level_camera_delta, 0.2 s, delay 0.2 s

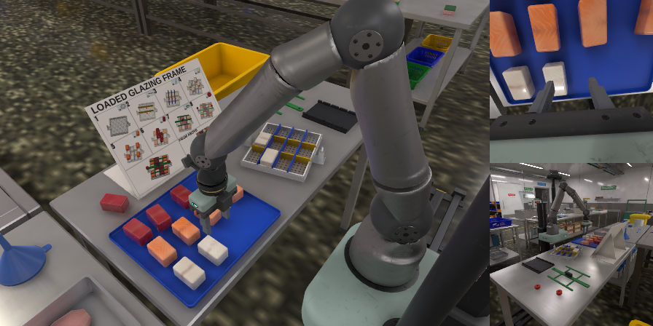R -78 657 546, 0 100 0, 65 0 76, 55. Base. Camera 749, -1 65 76, 100 1 0

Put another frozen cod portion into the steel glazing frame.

R489535466500497500500
